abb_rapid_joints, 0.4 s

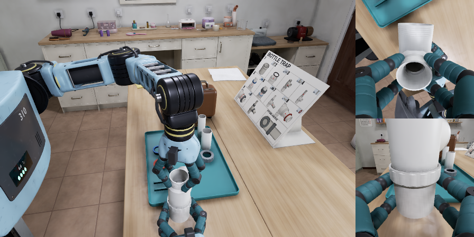R joints 37 49 -61 88 -23 59 163, 451 -66 91, -3 100 0, 100 3 0, 47, tips 19 -31 130, 19 32 131, -19 32 131, -19 -31 131. L joints 98 3 -84 76 -83 98 48, 452 -63 202, 0 0 -100, 90 -44 0, 24, tips 20 19 130, 19 -21 131, -19 -19 130, -19 18 130. Torso joints 705. Base. Camera 398 -419 608, 12 83 -55, 99 -15 -1
T_ROB_R: MoveAbsJ [37.2,49.3,-60.9,87.9,-22.7,58.6,162.6], vmax, fine, tool0;
T_ROB_R: g_MoveTo 47.4;
T_ROB_R: Set_thumb [18.6,-31.5,130.3];
T_ROB_R: Set_index [18.6,32.1,130.5];
T_ROB_R: Set_middle [-18.6,31.7,130.5];
T_ROB_R: Set_ring [-18.6,-31.0,130.8];
T_ROB_L: MoveAbsJ [98.3,2.6,-83.8,76.1,-83.4,98.3,48.3], vmax, fine, tool0;
T_ROB_L: g_MoveTo 23.6;
T_ROB_L: Set_thumb [19.9,19.0,129.6];
T_ROB_L: Set_index [18.6,-20.8,130.6];
T_ROB_L: Set_middle [-18.6,-19.5,130.1];
T_ROB_L: Set_ring [-18.6,18.4,130.3];
Set_torso [704.9];
Set_base [0.0,0.0,0.0];

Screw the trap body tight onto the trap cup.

T_ROB_R: MoveAbsJ [37.1,49.2,-60.9,87.7,-22.7,58.7,162.5], vmax, fine, tool0;
T_ROB_R: g_MoveTo 32.3;
T_ROB_R: Set_thumb [19.7,-10.4,125.1];
T_ROB_R: Set_index [15.6,-1.9,118.5];
T_ROB_R: Set_middle [-21.6,-2.3,117.6];
T_ROB_R: Set_ring [-21.6,3.0,117.7];
T_ROB_L: MoveAbsJ [97.3,2.5,-82.4,76.4,-84.9,99.4,-11.9], vmax, fine, tool0;
T_ROB_L: g_MoveTo 9.0;
T_ROB_L: Set_thumb [18.7,-2.3,120.2];
T_ROB_L: Set_index [18.6,12.7,112.6];
T_ROB_L: Set_middle [-18.6,13.3,112.2];
T_ROB_L: Set_ring [-18.6,-13.4,112.4];
Set_base [0.1,-0.1,0.0];
